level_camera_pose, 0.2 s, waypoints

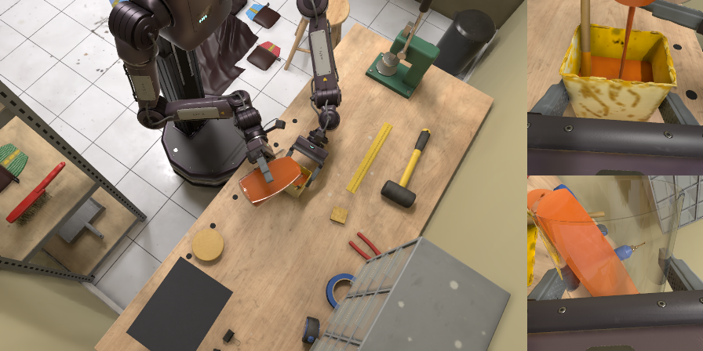R 65 989 361, 38 7 -92, -33 -92 -21, 99. L 142 1101 420, -50 43 -75, -83 0 56, 91. Camera 1157, 3 93 36, 100 -3 0
R516747340538507408467408479099 L535775355450543425417500556091

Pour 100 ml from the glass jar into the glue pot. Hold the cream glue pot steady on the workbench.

R516747340538506408466408480088 L535775355449543425417500556082
